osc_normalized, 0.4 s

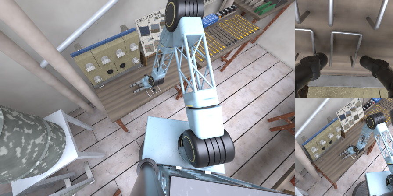R 600 331 38, 39 42 -82, -71 71 3, 53, tips 0 -39 176, 30 124 157, 0 37 178, -30 125 157. Base. Camera 0 212 1014, 41 6 -91, 14 -99 0

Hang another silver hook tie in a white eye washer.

[-0.001, 0.001, -0.059, -0.001, -0.010, 0.001, 0.30, 0.000, 0.000, 0.000, 0.000, 0.000, 0.000, 0.000, 0.000, 0.000, 0.000, 0.000, 0.000, 0.000, 0.000, 0.000]
